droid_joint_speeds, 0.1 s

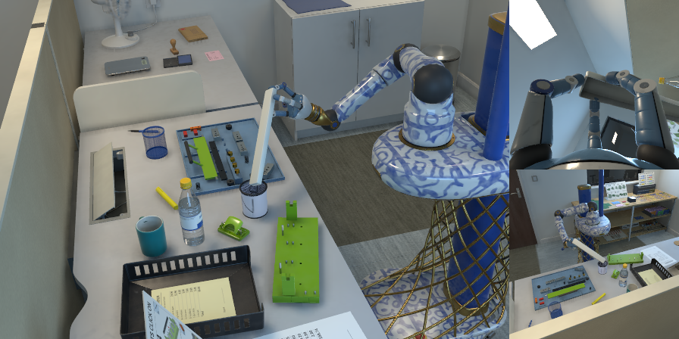R joints 109 96 52 108 -111 -67 -131, 451 -299 293, 82 11 55, 27 79 -56, 41, tips 0 -25 145, 25 13 146, -27 17 146. Torso joints 591. Base. Camera 826 1358 1106, -15 -83 -54, -97 22 -6

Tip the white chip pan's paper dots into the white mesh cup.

[0.00, 0.00, 0.00, 0.00, 0.00, 0.00, 0.00, 0.81, 0.000, 0.000, 0.000, 0.000, 0.000, 0.000, 0.000, 0.000, 0.000, 0.000, 0.000, 0.000, 0.00]
